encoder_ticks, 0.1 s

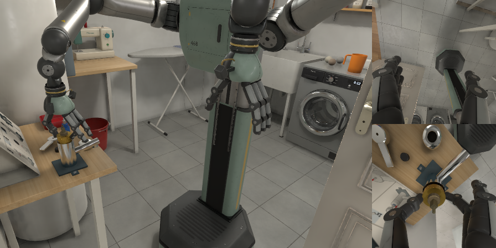R joints 103 24 -125 77 -63 18 16, 620 -206 130, 0 0 -100, -62 79 0, 39, tips 0 -30 144, 23 81 144, 0 27 146, -23 85 142. L joints 153 55 -141 124 -77 29 -123, 422 333 332, 0 0 -100, 0 -100 0, 126, tips 0 76 145, 23 -74 147, 0 -74 147, -23 -74 147. Torso joints 780. Base. Camera 913 621 573, -67 -60 -44, -68 73 5
3219,2321,621,2925,1333,2253,2226,39,0,-30,144,23,81,144,0,27,146,-23,85,142,3788,2675,445,3463,1172,2374,651,126,0,76,145,23,-74,147,0,-74,147,-23,-74,147,780,0,0,2048

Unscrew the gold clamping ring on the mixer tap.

3231,2316,604,2928,1344,2265,1947,25,0,-2,134,23,81,144,0,-12,128,-23,90,139,3789,2675,446,3462,1171,2376,651,126,0,76,145,23,-74,147,0,-74,147,-23,-74,147,779,0,0,2048
